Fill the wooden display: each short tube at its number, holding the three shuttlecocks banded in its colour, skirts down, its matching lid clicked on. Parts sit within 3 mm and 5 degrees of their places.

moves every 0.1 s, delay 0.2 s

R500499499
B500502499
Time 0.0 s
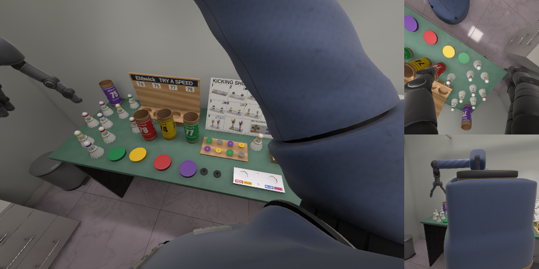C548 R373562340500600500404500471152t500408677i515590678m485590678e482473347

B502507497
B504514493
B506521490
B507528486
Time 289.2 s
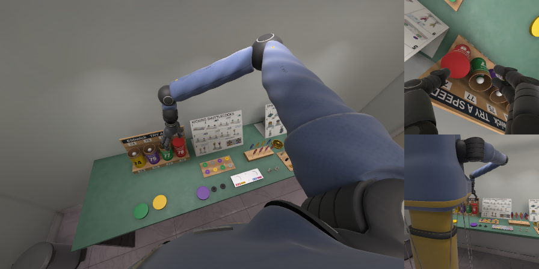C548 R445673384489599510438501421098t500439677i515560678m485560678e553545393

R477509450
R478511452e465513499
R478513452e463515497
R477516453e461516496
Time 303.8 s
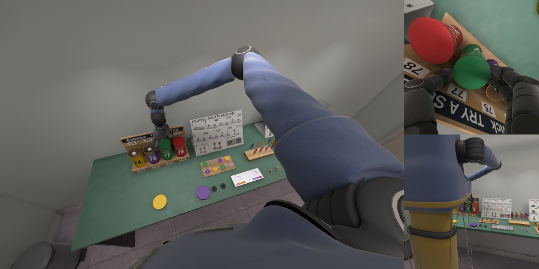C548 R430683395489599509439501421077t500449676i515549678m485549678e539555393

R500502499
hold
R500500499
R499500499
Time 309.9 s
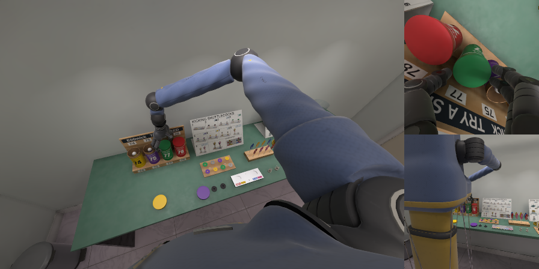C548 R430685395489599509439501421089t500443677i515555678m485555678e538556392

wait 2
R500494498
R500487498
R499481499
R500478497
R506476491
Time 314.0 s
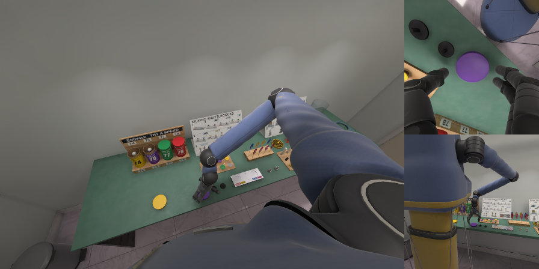C548 R497724328489599509438500421100t500438677i515561678m485561678e586592382

R499507499
R499505499
R500503499
R500502499
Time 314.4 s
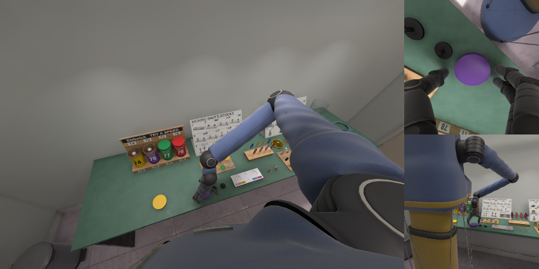C548 R497727329489599509438500421100t500438677i515561678m485561678e587595381

hold
hold
hold
hold
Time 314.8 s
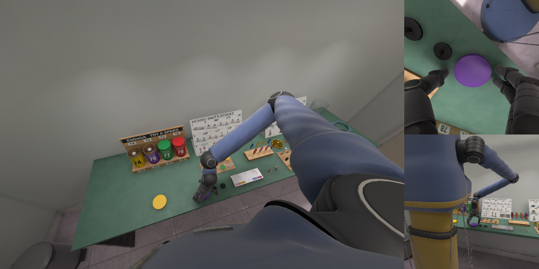C548 R497727329489599509438500421100t500438677i515561678m485561678e587595381

hold
R499500499
hold
R500500498
R500500498
R500501499
hold
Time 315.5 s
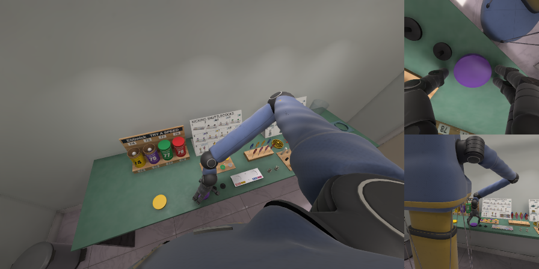C548 R497728328489599509438500421100t500438677i515561678m485561678e587596381

R499500499
R499500498
hold
R500499499
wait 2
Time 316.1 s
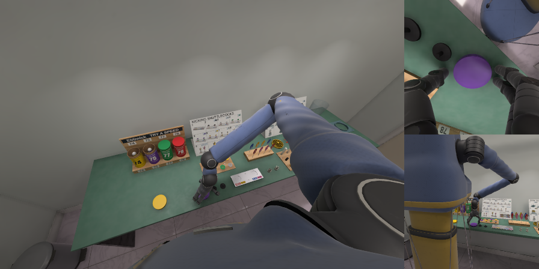C548 R497728328489599509438500421100t500438677i515560678m485561678e588596380

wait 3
R499499499t500503500i500499500m500499500
R498498499t500507500i500496500m500497500
Rt500511500i500493500m500493500
Rt500515499i500489500m500489500
Rt500513499i500490500m500490500
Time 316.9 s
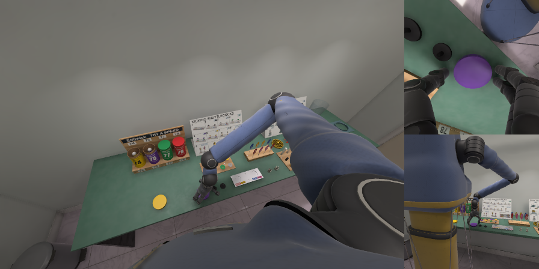C548 R497728329489599509438500421092t500444677i515558678m485558678e587596381

Rt500498500i500495500m500495500
Rt500501500i500497500m500498500
Rt500508500i500493500m500494500
Rt500516499i500491500m500492500
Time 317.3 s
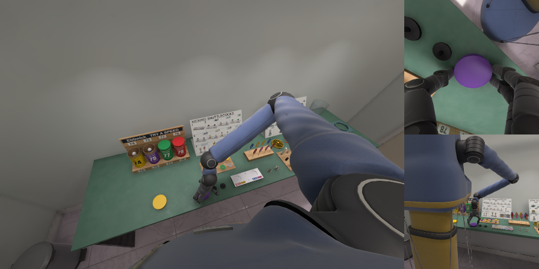C548 R497728329489599509438500421081t500448676i515552678m485552678e587596381

Rt500516498i500490499m500491499
Rt500516498i500488499m500489499
Ri500487499m500488499
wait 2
R499494499
R499489499
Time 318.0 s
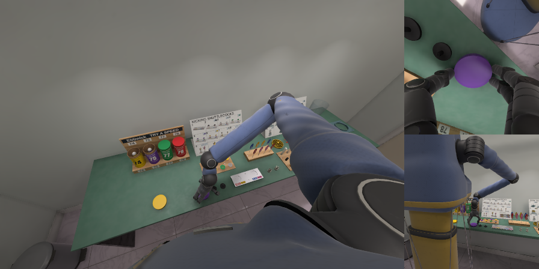C548 R497728329489599509438500421078t500451677i515552678m485551678e587596381

R499483499
R499479499
R499473499
R497467500e498475508
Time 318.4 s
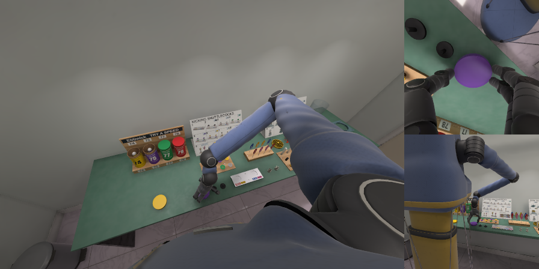C548 R497722329489599509438500421078t500451677i515552678m485551678e587592382

R490460503e489468511
R482456509e482464513
R474458515e478465513
R468464519e476468512
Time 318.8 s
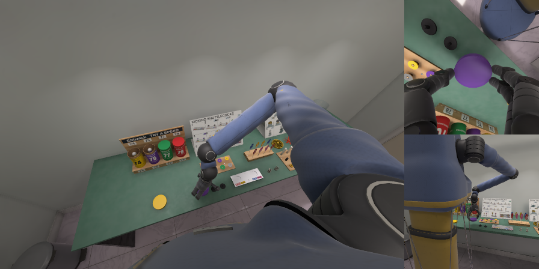C548 R493707331488599509438500421078t500451677i515552678m485551678e582581386

R463470523e474471510
R460474525e474475508
R459476525e475477507
R458476525e476479506
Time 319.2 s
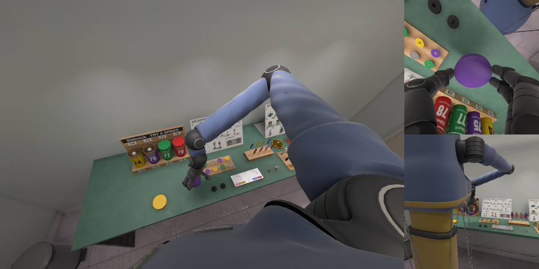C548 R479694340489599509438500421078t500451677i515552678m485551678e571568390

R458475525e475479504
R459474524e478479504
R460475523e479481503
R459476524e479483501
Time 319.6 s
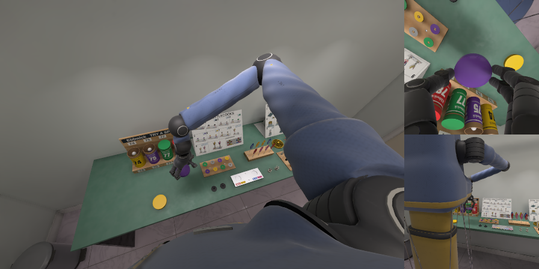C548 R463684351489599509438500421078t500451677i515552678m485551678e559559392

R459477525e477485501
R459479526e477487501
R459484525e476492499
R457483527e474490499
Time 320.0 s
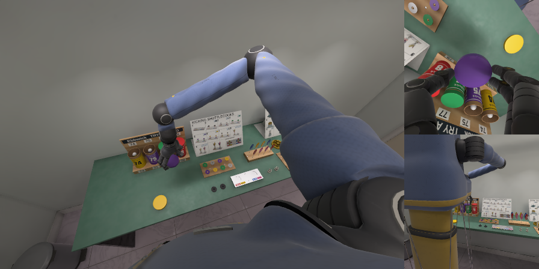C548 R446676362489599508439500421078t500451677i515552678m485551678e548553393

R457490525e471497498
R456490527e472496498
R456498527e470502497
R455499527e468502496
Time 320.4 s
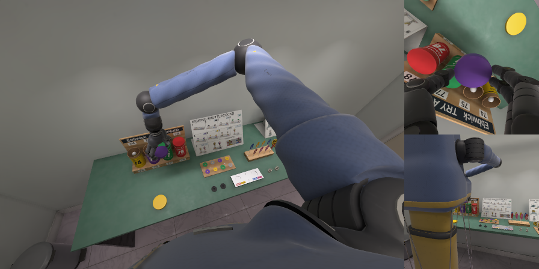C548 R429670374489599508438500421078t500451677i515552678m485551678e536549392

R460503523
R466499520
R475504515
R482507511
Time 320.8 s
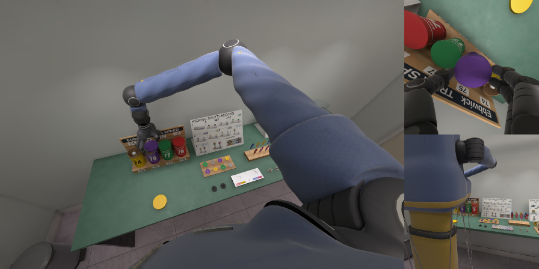C548 R411671386489599508439500421078t500451677i515552678m485551678e522550390

R489510506
R495511502
R498511500
R499509499
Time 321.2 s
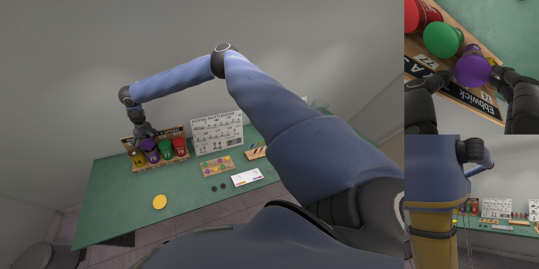C548 R407675388489599508439500421078t500451677i515552678m485551678e518553389

R499507498
R499505498
hold
R499500499
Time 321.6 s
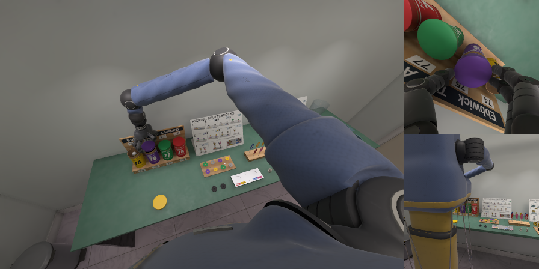C548 R407678389489599509438500421078t500451677i515552678m485551678e517555389

hold
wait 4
R499500498
R498502498
R498503498
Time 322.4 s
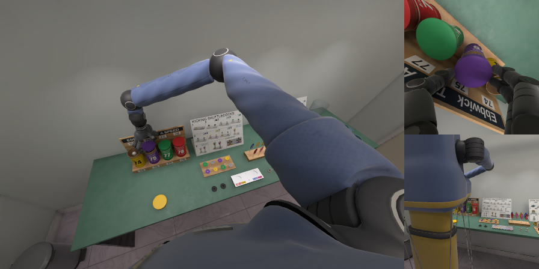C548 R407679389489599509438500421078t500451677i515552678m485551678e517556389

R499504498
R499503498
R499503498
R499502499
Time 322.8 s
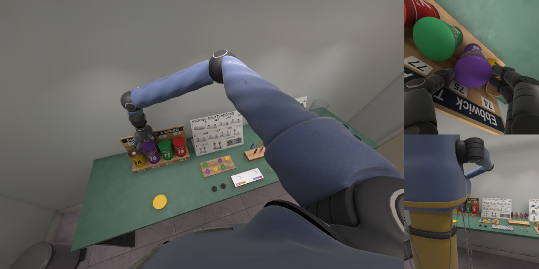C548 R406681388489599509438500421078t500451677i515552678m485551678e517557389

R500502499e495499499
Re496499499
R499498499501500500500
hold
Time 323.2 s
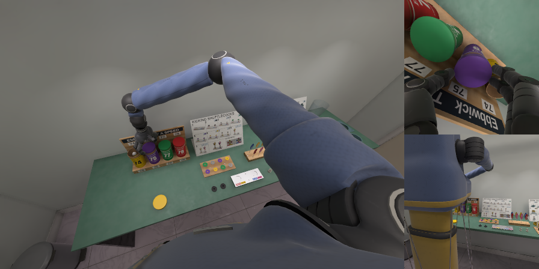C548 R406683388489599509438500421078t500451677i515552678m485551678e516558389

hold
hold
hold
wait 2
R500500499
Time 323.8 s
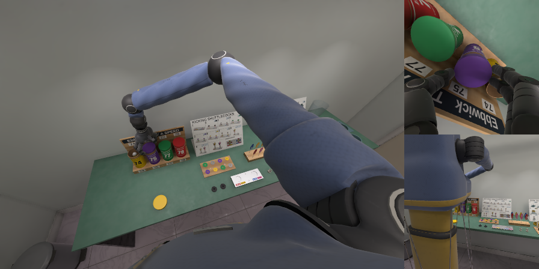C548 R406683389489599509438501421078t500451677i515552678m485551678e516558389

hold
R500501499
hold
R499501498
R499501499
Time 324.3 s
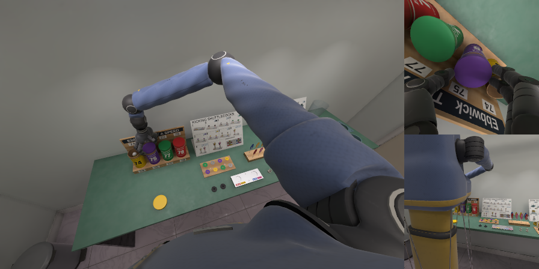C548 R407684389489599509438501421078t500451677i515552678m485551678e516558389

R499502499
hold
R500502498
R500503499
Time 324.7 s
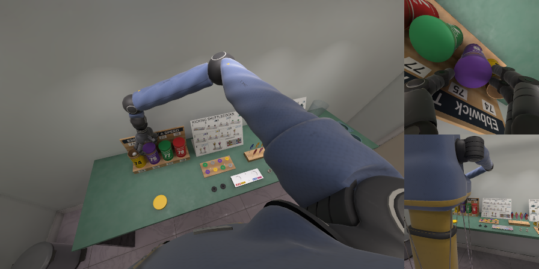C548 R406684389489599509438500421078t500451677i515552678m485551678e516559389

hold
R499499499500500500500
hold
R500499499501500499500
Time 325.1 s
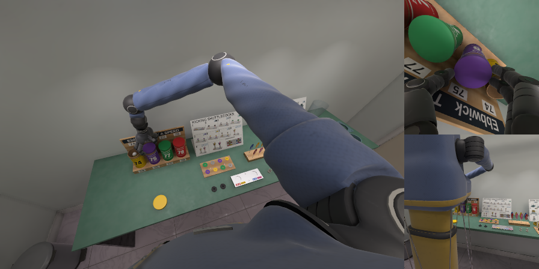C548 R406684389488599508439499421078t500451677i515551678m485551678e516559389

hold
R499500498
R499500498
hold
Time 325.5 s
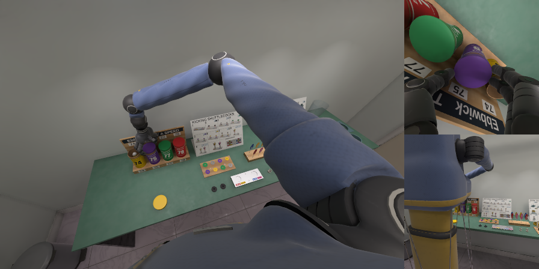C548 R406684389489599509439500421078t500451677i515552678m485551678e516559389

hold
R500498499
R500497499
R499498499
hold
